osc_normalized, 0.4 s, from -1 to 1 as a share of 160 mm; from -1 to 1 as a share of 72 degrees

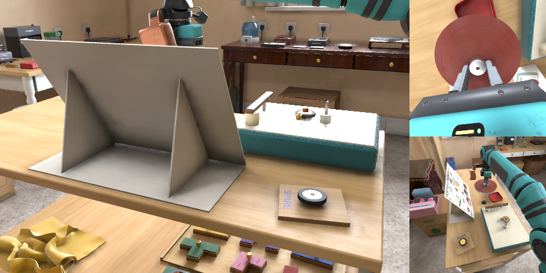R 958 6 154, 0 0 -100, -98 18 0, 38. Camera 604 861 341, 30 -88 -36, -95 -32 -2

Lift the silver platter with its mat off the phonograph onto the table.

[0.488, -0.003, -0.295, 0.000, 0.000, 0.000, 0.50]
